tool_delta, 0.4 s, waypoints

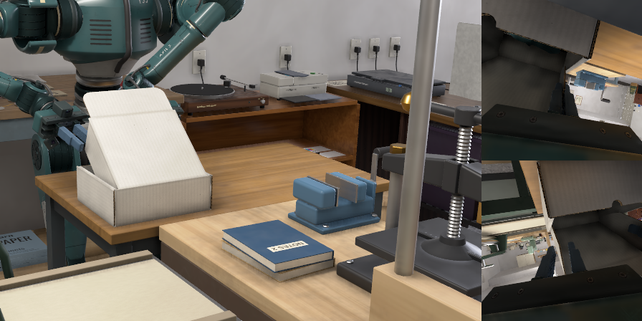R -326 425 1610, 71 35 -62, 65 0 76, 26. L -137 431 1700, 50 44 -74, 81 5 58, 2. Base. Camera 561, 1 27 96, 100 -4 0

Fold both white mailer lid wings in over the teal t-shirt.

R502496486484478482503 L500500500500501500501 B500500500
